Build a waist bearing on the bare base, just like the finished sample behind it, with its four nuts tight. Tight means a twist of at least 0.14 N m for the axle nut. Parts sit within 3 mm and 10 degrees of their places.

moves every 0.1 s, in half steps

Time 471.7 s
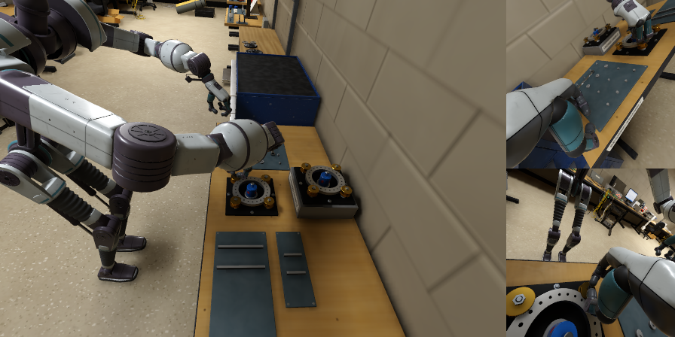C542 R500679436501600497421502561000t524544633i528571635m508554582e454588351 L474666533500600500407500537009t524463633i527421635m508446593e359613614

R504500496504618500500e444492390
R504502496504616498500i501492496m500501497
R502500496506604498500e449476413
R500500496506586498500
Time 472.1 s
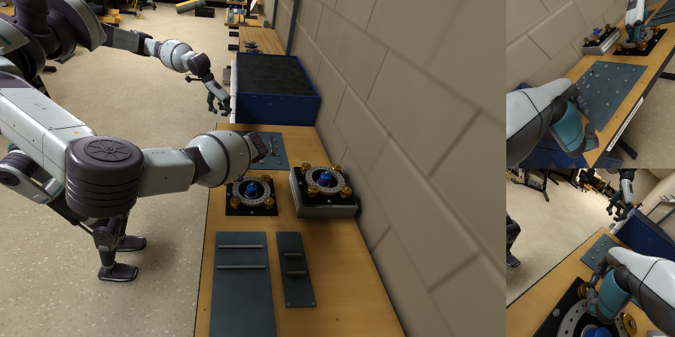C542 R501679435499600498486502599000t524544633i528571635m508556579e444584332 L473666533500600500407500537009t524463633i527421635m508446593e359613614

R500502498504572498500
R500502498502566498500e486450473
R500502498502558498500e499430490
R500502498502548498500
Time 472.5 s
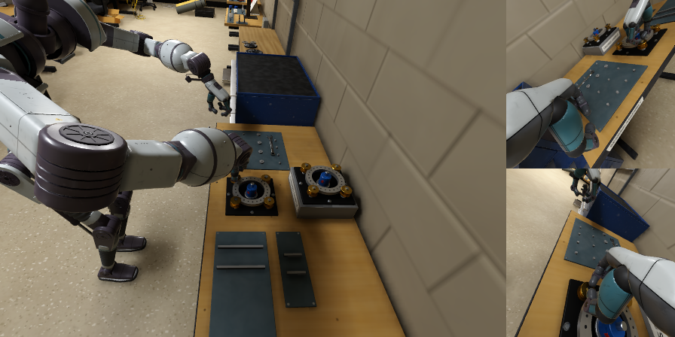C542 R501679434500600499530501595000t524544633i528571635m508556579e441573326 L473666533500600500407500537009t524463633i527421635m508446593e359613614

R500502500502544498500e500462500
R500502500500542500500e494490494
R498502500500542500500
R498504500500546498500
